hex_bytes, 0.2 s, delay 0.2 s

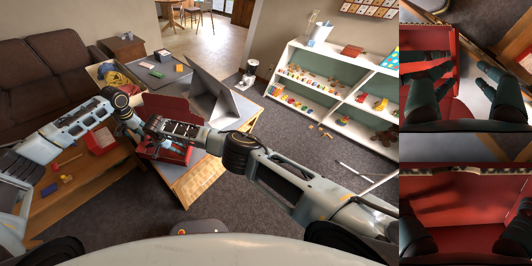R -168 582 348, -4 98 18, -98 -7 19, 112, tips 19 -95 113, 19 93 114, -19 93 114, -19 -94 113. L -292 514 377, 0 100 0, -98 0 20, 39, tips 18 28 131, 19 -28 131, -19 -27 131, -19 28 131. Base. Head -3 53. Camera 1417, 0 80 61, 100 0 0

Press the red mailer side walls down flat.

7FB80C80A8008008000008008008008008008008008008008008008007FC803812800800800A4B800800800800800800800800800800800800800800800800800
